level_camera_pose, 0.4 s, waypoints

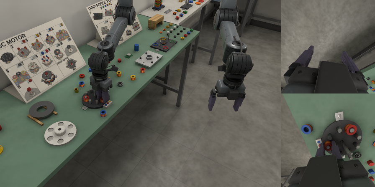R -165 752 836, 0 100 0, -84 0 55, 25. L 354 643 674, 0 100 0, -100 0 0, 94. Base. Camera 788, 2 65 76, 100 -3 0
R459688459500600500416500555025 L588661419500600500400500500094 B500500500

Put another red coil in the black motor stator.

R459689459500600500416500555036
